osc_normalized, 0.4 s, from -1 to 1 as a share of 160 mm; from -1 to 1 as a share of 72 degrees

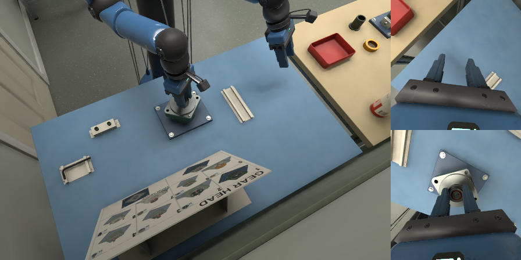R 447 13 114, 9 10 -99, 76 -64 0, 30. L 380 380 146, 35 40 -85, 75 -66 0, 47. Base. Camera 832 -62 763, -38 12 -92, 23 97 3

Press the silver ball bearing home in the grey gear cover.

[-0.002, -0.001, 0.003, 0.000, 0.000, 0.000, 0.98, 0.000, 0.000, 0.000, 0.000, 0.000, 0.000, -0.01, 0.000, 0.000, 0.000]
